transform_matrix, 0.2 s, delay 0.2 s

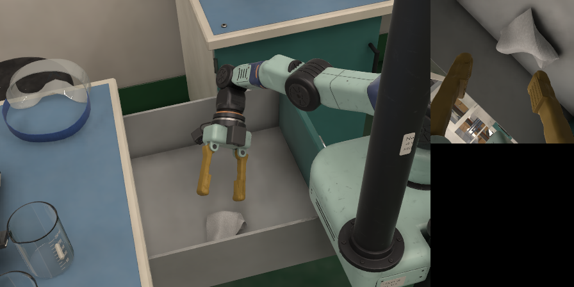R 222 295 79, -77 33 -54, 1 -85 -53, 64. Camera -449 408 889, 70 -11 -71, -23 -97 -7
matrix: 0.637 0.007 -0.771 0.222 0.413 -0.847 0.334 0.295 -0.651 -0.531 -0.543 0.079; gripper: 0.064

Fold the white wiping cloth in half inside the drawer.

matrix: 0.630 0.211 -0.747 0.223 0.591 -0.755 0.285 0.294 -0.504 -0.621 -0.600 0.076; gripper: 0.058
